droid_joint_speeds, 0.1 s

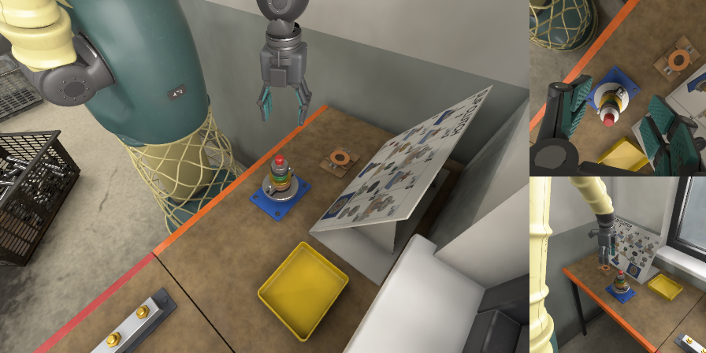R joints 162 -8 32 114 -4 -46 97, 564 84 233, 0 1 -100, 88 47 0, 71. Torso joints 607. Base. Camera 874 -261 588, -47 40 -79, 71 70 -7

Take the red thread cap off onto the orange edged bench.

[-0.01, -0.04, -0.24, 0.02, 0.18, 0.05, 0.29, 0.40, 0.001, 0.000, 0.000, 0.00]
